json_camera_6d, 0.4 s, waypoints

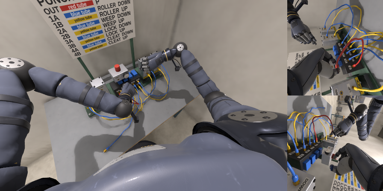R -5 -184 594, -71 -15 69, -57 70 -43, 12, tips 15 28 124, 15 66 125, 7 44 75, -10 40 66, -21 39 60. L -119 -20 581, -58 -8 81, -65 65 -40, 3, tips 15 -33 124, 16 -56 125, 7 -45 63, -10 -43 56, -22 -41 51. Base. Camera 699, 0 -53 -85
{"right": {"position": [-0.005, -0.184, 0.594], "rotation": [0.413, 0.697, 0.586, -0.568, 0.700, -0.432], "gripper": 0.012, "thumb": [0.015, 0.028, 0.124], "index": [0.015, 0.066, 0.125], "middle": [0.007, 0.044, 0.075], "ring": [-0.010, 0.040, 0.066], "little": [-0.021, 0.039, 0.060]}, "left": {"position": [-0.119, -0.020, 0.581], "rotation": [0.490, 0.757, 0.431, -0.646, 0.648, -0.403], "gripper": 0.003, "thumb": [0.015, -0.033, 0.124], "index": [0.016, -0.056, 0.125], "middle": [0.007, -0.045, 0.063], "ring": [-0.010, -0.043, 0.056], "little": [-0.022, -0.041, 0.051]}, "base": [0.000, 0.000, 0.000]}

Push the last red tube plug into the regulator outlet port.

{"right": {"position": [-0.005, -0.184, 0.594], "rotation": [0.412, 0.702, 0.581, -0.580, 0.694, -0.427], "gripper": 0.012, "thumb": [0.015, 0.028, 0.124], "index": [0.015, 0.066, 0.125], "middle": [0.007, 0.044, 0.075], "ring": [-0.010, 0.040, 0.066], "little": [-0.021, 0.039, 0.060]}, "left": {"position": [-0.123, -0.056, 0.597], "rotation": [0.412, 0.822, 0.392, -0.772, 0.544, -0.330], "gripper": 0.000, "thumb": [0.018, -0.048, 0.119], "index": [0.019, -0.041, 0.119], "middle": [0.007, -0.045, 0.063], "ring": [-0.011, -0.042, 0.056], "little": [-0.021, -0.041, 0.052]}, "base": [0.000, 0.000, 0.001]}
